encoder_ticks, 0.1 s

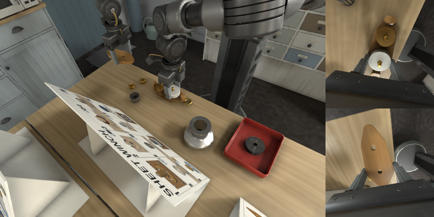R joints 116 31 -126 114 -62 12 -112, 489 -247 93, 0 0 -100, -98 -18 0, 73. L joints 99 1 -110 103 -68 5 112, 448 19 30, 0 0 -100, -98 -18 0, 57. Torso joints 723. Base. Camera 795 387 546, -39 -50 -78, -73 68 -8
3365,2402,620,3341,1342,2182,775,73,3178,2061,792,3219,1270,2103,3317,57,723,0,0,2048

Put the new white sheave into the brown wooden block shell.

3365,2402,620,3341,1342,2183,776,63,3176,2061,783,3220,1278,2099,3318,47,723,0,0,2048
